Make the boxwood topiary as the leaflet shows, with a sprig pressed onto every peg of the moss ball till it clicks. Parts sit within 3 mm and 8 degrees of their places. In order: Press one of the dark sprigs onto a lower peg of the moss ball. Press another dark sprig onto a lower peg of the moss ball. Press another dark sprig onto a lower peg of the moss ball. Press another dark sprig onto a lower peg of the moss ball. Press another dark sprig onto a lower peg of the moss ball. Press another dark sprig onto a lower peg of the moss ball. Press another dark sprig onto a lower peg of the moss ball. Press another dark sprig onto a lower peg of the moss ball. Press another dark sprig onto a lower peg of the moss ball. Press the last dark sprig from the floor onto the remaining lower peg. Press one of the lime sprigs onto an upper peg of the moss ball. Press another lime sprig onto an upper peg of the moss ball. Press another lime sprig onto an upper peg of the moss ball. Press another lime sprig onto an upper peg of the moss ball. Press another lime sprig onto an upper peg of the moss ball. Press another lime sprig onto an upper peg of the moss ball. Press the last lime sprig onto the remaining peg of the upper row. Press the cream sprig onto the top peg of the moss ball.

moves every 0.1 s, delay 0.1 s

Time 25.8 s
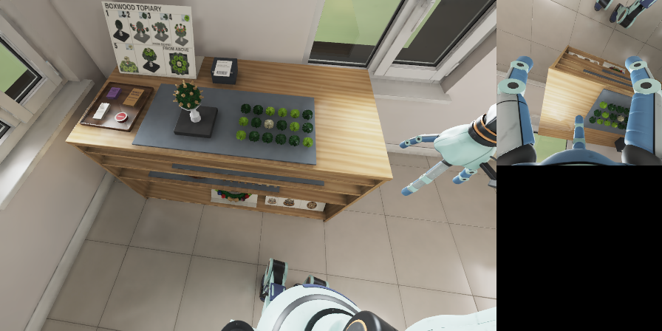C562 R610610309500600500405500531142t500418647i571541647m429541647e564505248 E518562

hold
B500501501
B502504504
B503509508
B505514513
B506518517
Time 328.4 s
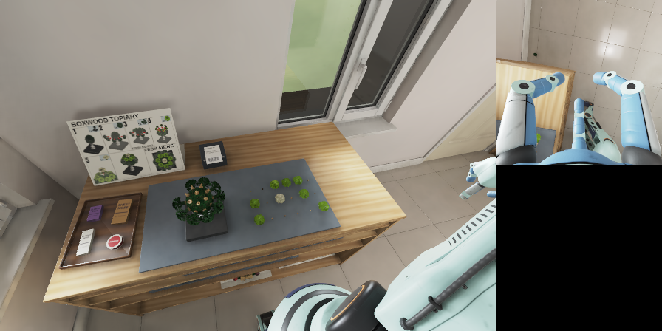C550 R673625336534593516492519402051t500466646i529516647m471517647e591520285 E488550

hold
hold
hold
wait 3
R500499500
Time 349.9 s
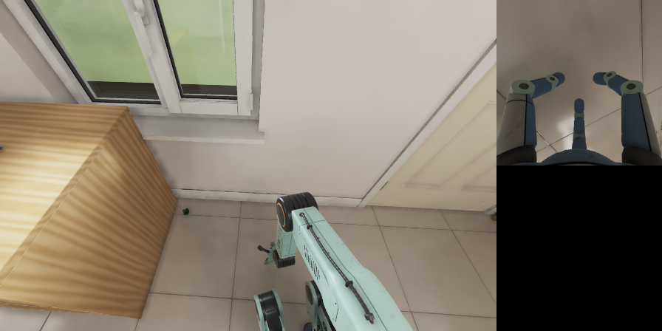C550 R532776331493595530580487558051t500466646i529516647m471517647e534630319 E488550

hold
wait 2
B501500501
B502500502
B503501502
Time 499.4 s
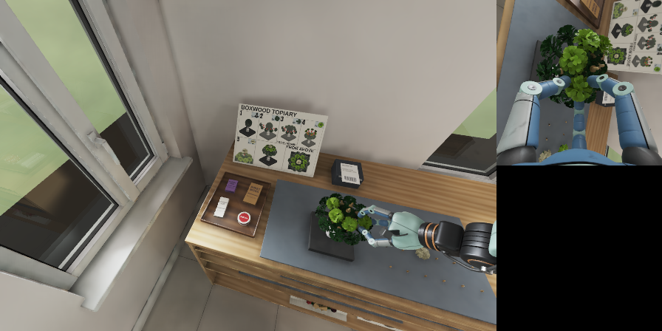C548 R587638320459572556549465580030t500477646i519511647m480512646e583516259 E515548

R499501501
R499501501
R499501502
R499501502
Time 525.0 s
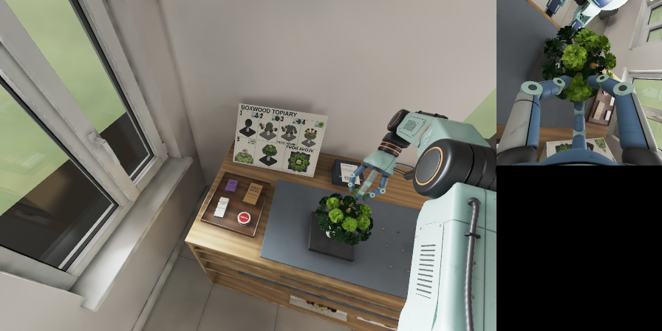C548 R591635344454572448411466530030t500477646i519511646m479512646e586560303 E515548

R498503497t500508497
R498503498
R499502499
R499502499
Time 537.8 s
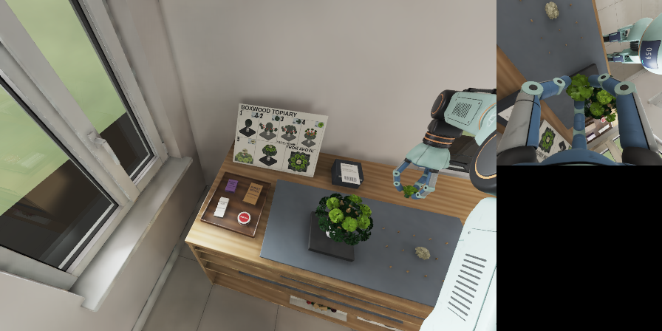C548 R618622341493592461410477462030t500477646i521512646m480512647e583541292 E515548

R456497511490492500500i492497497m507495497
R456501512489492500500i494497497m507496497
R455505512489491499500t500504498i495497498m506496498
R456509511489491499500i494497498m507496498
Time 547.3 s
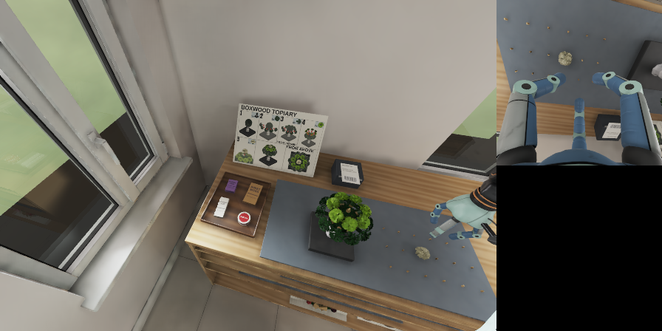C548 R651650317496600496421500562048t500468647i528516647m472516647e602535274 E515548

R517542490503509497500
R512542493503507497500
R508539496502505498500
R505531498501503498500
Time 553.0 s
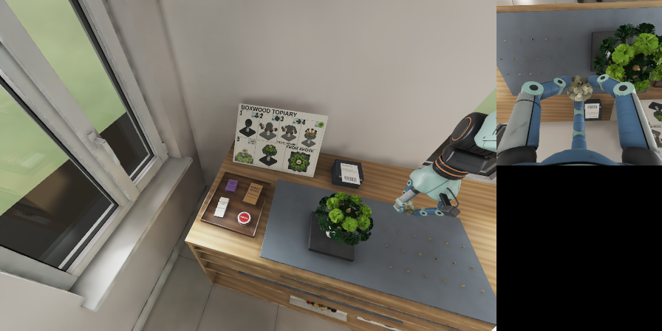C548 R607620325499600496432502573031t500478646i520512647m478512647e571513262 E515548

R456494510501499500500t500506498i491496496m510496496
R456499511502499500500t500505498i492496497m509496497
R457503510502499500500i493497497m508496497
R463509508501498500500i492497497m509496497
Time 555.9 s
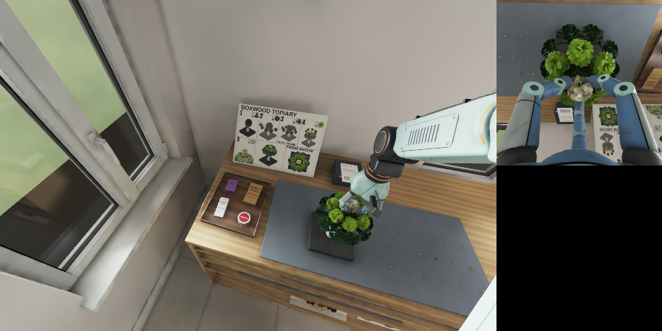C548 R579632331500600500429500571031t500478647i520512647m478513647e562514266 E515548

R500502500
R500502500
hold
R500502500
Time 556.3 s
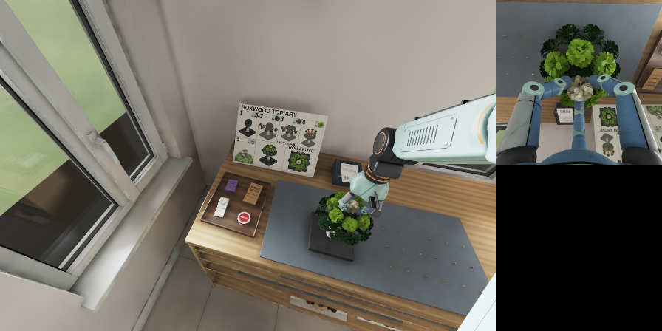C548 R579633331500600500429500571031t500478647i520512647m478513647e562514267 E515548

hold
R500502500
hold
R500502500
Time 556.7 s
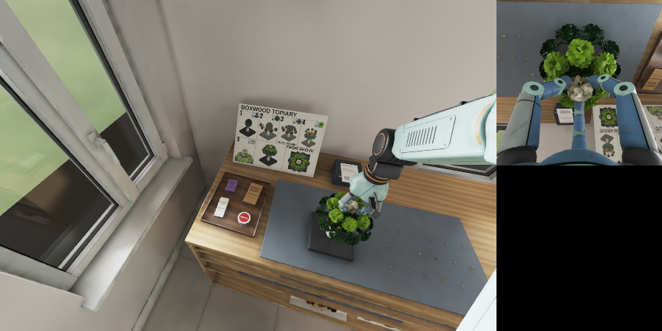C548 R579633331500600500429500571031t500478647i520512647m478513647e563514267 E515548

R500502500
R500502500
R500502500m512494495
R500503500i489496496m513494495
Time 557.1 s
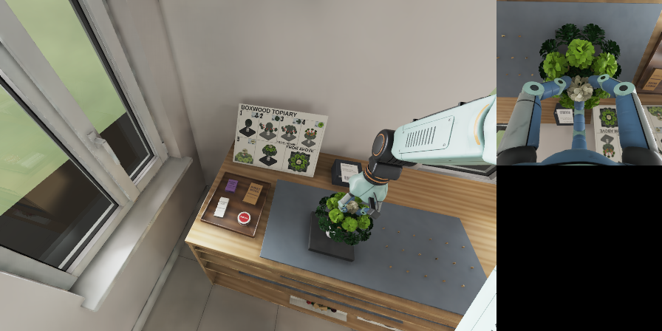C548 R580634331500600500429500571031t500479646i520512647m478513647e563514267 E515548

Rt499507497i488495495m514493494
R500504500
R500500500i488495495m513494494
hold
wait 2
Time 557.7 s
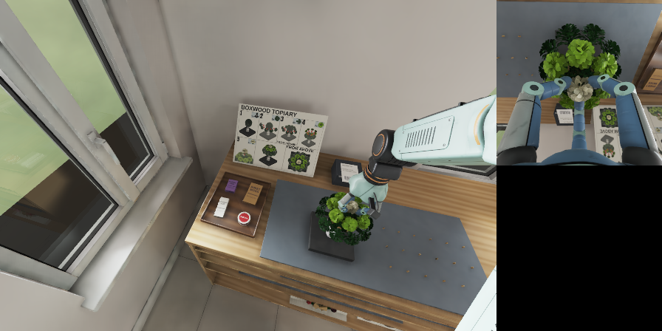C548 R580634331500600500429500571032t500478647i520513647m477513647e563514267 E515548

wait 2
Rt500504499i494498498m507497498
Rt500501500i499500500m501500500
Rt500498500i502501500m498501500
Rt500497500i502501500
hold
Rt500499500
Rt500498500i502501500m498501500
R500499501
R500496501t500497500i502501500
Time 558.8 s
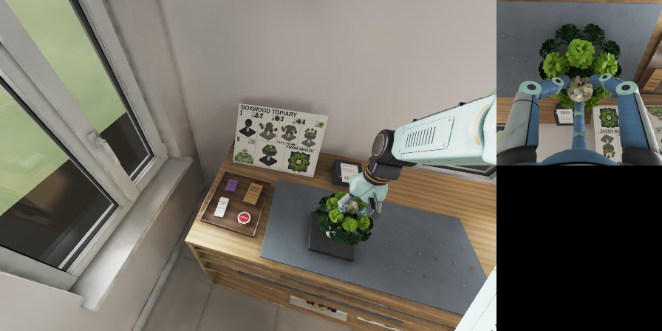C548 R580634331500600500429500571039t500474647i523514647m475514647e563514267 E515548

R499492500t500497500m501500500
R499488500t500496500i502501500m499501500
R500484500i502501500
R500483500
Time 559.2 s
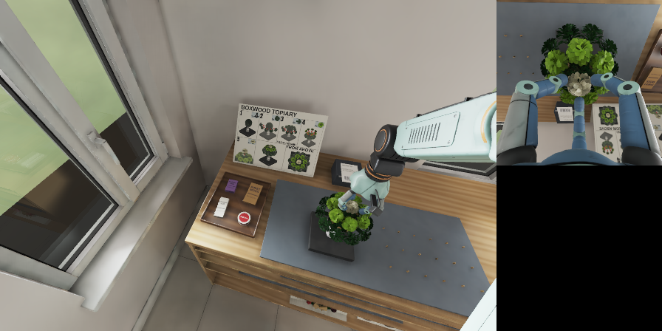C548 R579629331500600500429500571044t500470647i525515647m474515647e562513265 E515548

R501484500
R503483498
R506478495
R510475490t500496500i504502500m497502500
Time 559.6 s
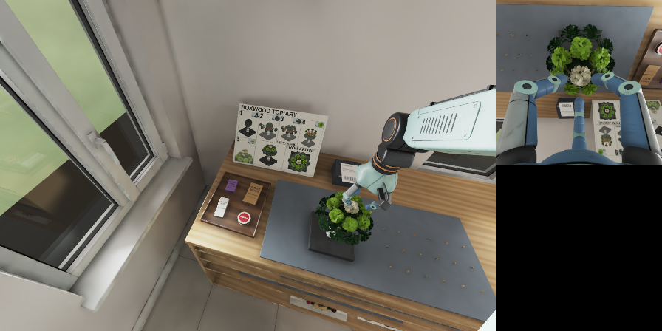C548 R581621330500600501429500571045t500470647i526516647m473516647e561511260 E515548

R515474485
R519478481t500491500i508504500m493504500
R522483479m494503500
R524487477t500491500i508504500m492504500
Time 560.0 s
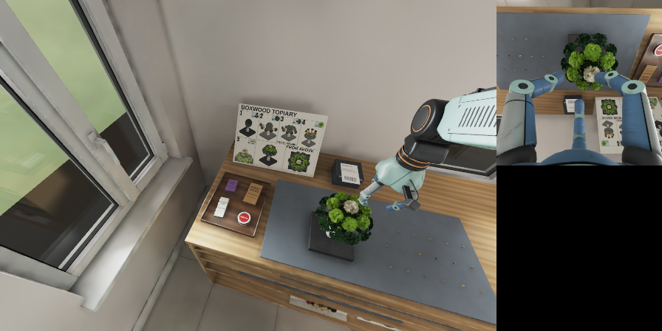C548 R588611323500600501429499571060t500461647i533519647m468519647e561507251 E515548

R525490477m494503500
R525492477t500494500i506504500m494504500
R526494475
R526496476t500496500i504502500m496502500
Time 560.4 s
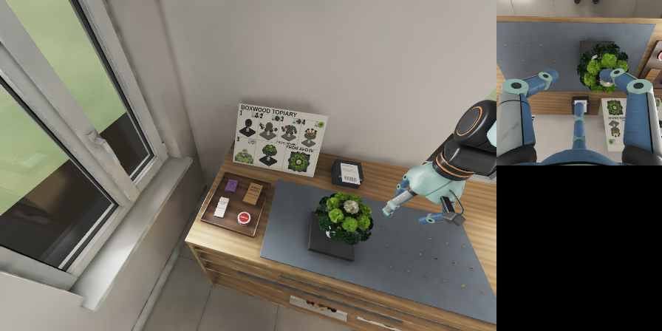C548 R599607312500600501429499571075t500454647i539523647m461523647e561506244 E515548

R524498479t500498500i502501500
R519499483
R514499487
R508499491
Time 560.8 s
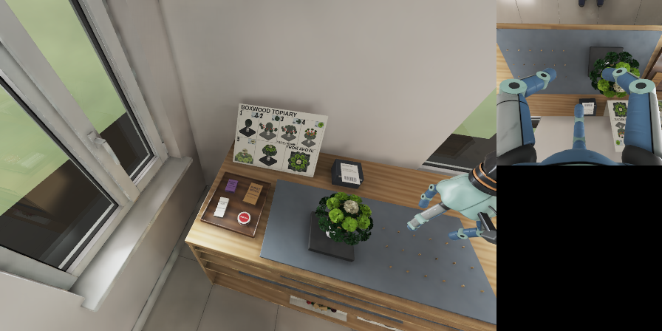C548 R608606305500600501429499571079t500452647i541524647m459524647e561505242 E515548

R504500496
hold
hold
hold
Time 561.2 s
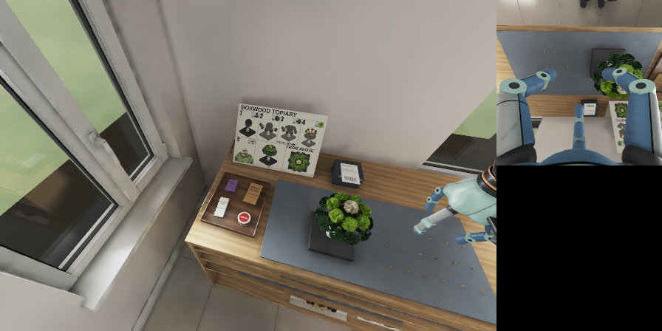C548 R609606304500600500429500571079t500452647i541524647m459524647e562505242 E515548

hold
hold
hold
hold
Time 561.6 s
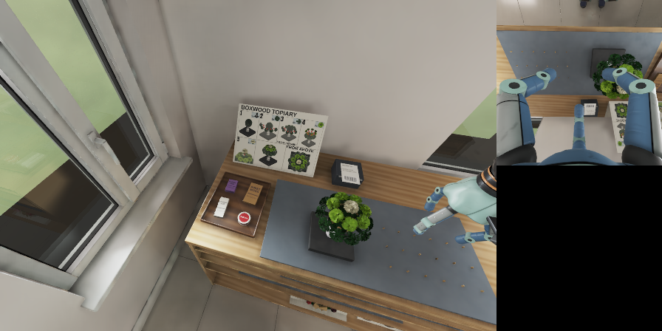C548 R609606304500600500429500571079t500452647i541524647m459524647e562505242 E515548

hold
hold
hold
hold
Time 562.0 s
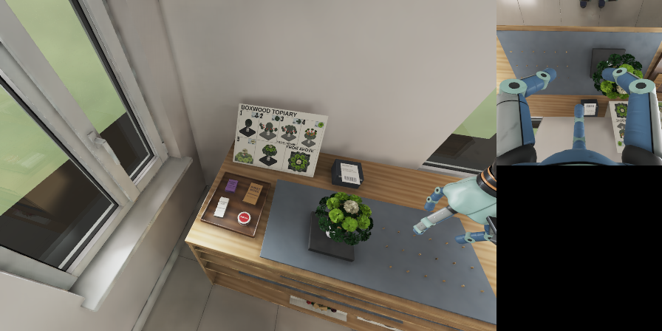C548 R609606304500600500429500571079t500452647i541524647m459524647e562505242 E515548

done
